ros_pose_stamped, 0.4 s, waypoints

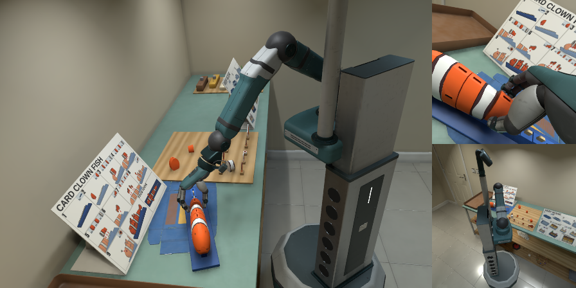R 39 649 911, -25 9 -96, 35 94 -1, 38, tips 15 19 124, 24 72 125, 6 71 125. Base. Camera -724 915 1637, 77 -37 -52, -48 -87 -9
pose: {position: {x: 0.0385, y: 0.6489, z: 0.9113}, orientation: {x: -0.176, y: -0.975, z: -0.021, w: 0.134}}
gripper: {position: 0.0375}
thumb: {thumb_x: 0.0155, thumb_y: 0.0192, thumb_z: 0.1243}
index: {index_x: 0.0242, index_y: 0.0719, index_z: 0.1250}
middle: {middle_x: 0.0061, middle_y: 0.0715, middle_z: 0.1247}
base: {forward: 0.0000, left: 0.0000, turn_left: 0.000}

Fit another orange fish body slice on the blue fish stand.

pose: {position: {x: 0.0377, y: 0.6489, z: 0.9045}, orientation: {x: -0.176, y: -0.975, z: -0.021, w: 0.134}}
gripper: {position: 0.0228}
thumb: {thumb_x: 0.0161, thumb_y: 0.0327, thumb_z: 0.1221}
index: {index_x: 0.0229, index_y: 0.0651, index_z: 0.1244}
middle: {middle_x: 0.0058, middle_y: 0.0650, middle_z: 0.1228}
base: {forward: 0.0001, left: 0.0000, turn_left: 0.000}
